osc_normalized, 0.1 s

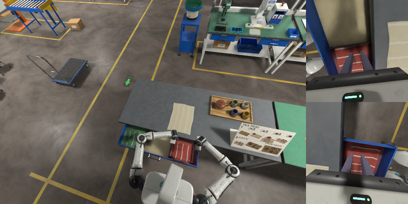R 489 -196 805, 0 5 -100, -100 1 0, 30. L 491 26 803, 0 -4 -100, 100 -1 0, 30. Base. Camera 88 20 2284, 48 20 -85, 26 -96 -8

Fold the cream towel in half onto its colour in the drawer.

[0.006, 0.013, 0.020, 0.000, 0.000, 0.000, 0.54, 0.009, 0.007, 0.021, 0.000, 0.000, 0.000, 0.53, 0.000, 0.000, 0.000]
